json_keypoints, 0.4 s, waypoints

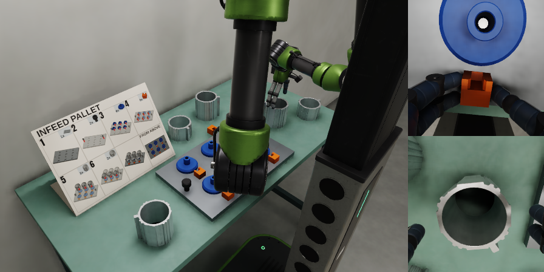R 312 -345 129, 0 0 -100, -12 99 0, 114, tips 0 -66 145, 12 65 147, -12 65 147. L 172 12 40, 1 0 -100, -3 -100 0, 28, tips 0 23 145, 12 -22 147, -12 -23 146. Base. Camera -265 731 864, 53 -57 -62, -73 -68 0
{"right": {"points": [312.4, -345.2, 249.3, 320.3, -411.5, 129.3, 304.3, -279.0, 129.3], "thumb": [0.0, -65.7, 145.4], "index": [11.5, 64.8, 146.6], "middle": [-11.5, 65.0, 146.5]}, "left": {"points": [171.2, 11.1, 160.3, 171.2, -12.6, 40.2, 172.6, 35.7, 40.4], "thumb": [0.0, 22.9, 145.0], "index": [11.5, -22.4, 146.6], "middle": [-11.5, -22.7, 146.2]}, "base": [0.0, 0.0, 0.000]}

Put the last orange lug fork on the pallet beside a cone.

{"right": {"points": [312.2, -345.2, 249.5, 320.2, -411.5, 129.5, 304.1, -278.9, 129.5], "thumb": [0.0, -65.9, 145.4], "index": [11.5, 65.0, 147.0], "middle": [-11.5, 65.1, 146.9]}, "left": {"points": [176.9, 8.7, 193.5, 176.7, -25.4, 73.4, 178.6, 43.5, 73.6], "thumb": [0.0, 33.6, 145.0], "index": [11.5, -33.1, 146.6], "middle": [-11.5, -32.4, 146.1]}}
